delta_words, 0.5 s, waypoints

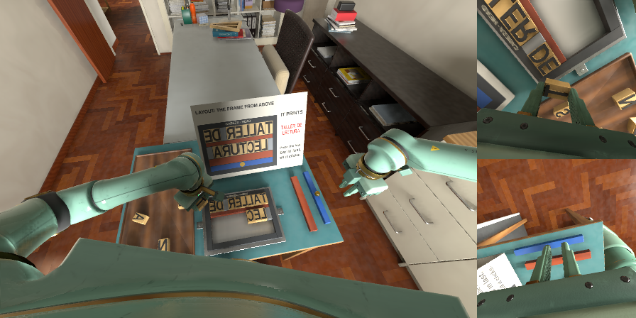R 345 523 241, 0 100 0, 16 0 -99, 18. L -129 577 218, 0 100 0, -61 0 -79, 41. Base. Camera 654, 0 83 56, 100 0 0

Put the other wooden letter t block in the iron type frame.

R right 0 L right 133 down 6 near 39 ccw 44 close 10 B500500500
